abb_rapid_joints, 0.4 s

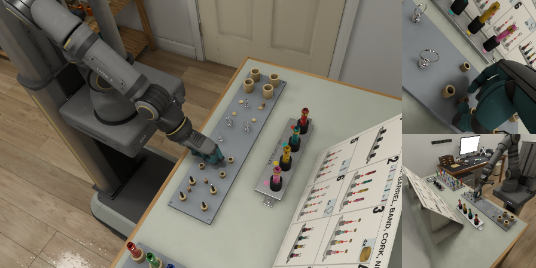R joints 115 18 103 139 -29 10 6, 414 -51 868, 0 0 -100, 100 6 0, 10, tips 15 24 90, 14 56 92, 5 37 63. Torso joints 471. Base. Camera 731 -416 1636, -39 45 -80, 84 53 -12
MoveAbsJ [115.2,17.7,103.1,139.4,-28.7,10.3,6.1], vmax, fine, tool0;
g_MoveTo 9.7;
Set_thumb [14.8,23.8,90.2];
Set_index [14.4,55.5,91.6];
Set_middle [5.3,36.7,62.5];
Set_torso [470.9];
Set_base [0.0,0.0,0.0];

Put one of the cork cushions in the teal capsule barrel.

MoveAbsJ [115.3,17.7,103.2,139.4,-28.7,10.3,6.2], vmax, fine, tool0;
g_MoveTo 1.2;
Set_thumb [14.8,28.8,90.2];
Set_index [15.2,47.5,91.6];
Set_middle [5.3,36.7,62.7];
Set_base [0.2,0.0,0.0];
